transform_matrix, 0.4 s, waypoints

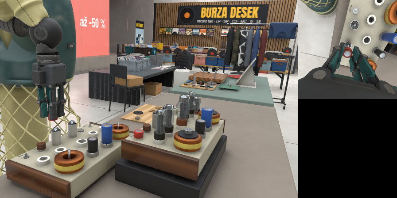R 480 -541 181, 0 1 -100, 99 -17 0, 25. Base. Camera 941 -1130 409, -25 94 -25, 96 27 4
matrix: 0.171 0.985 0.001 0.480 0.985 -0.171 0.014 -0.541 0.014 -0.001 -1.000 0.181; gripper: 0.025
base: 0.000 0.000 0.000

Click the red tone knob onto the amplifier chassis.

matrix: 0.157 0.988 -0.005 0.463 0.988 -0.157 0.003 -0.621 0.002 -0.006 -1.000 0.170; gripper: 0.001
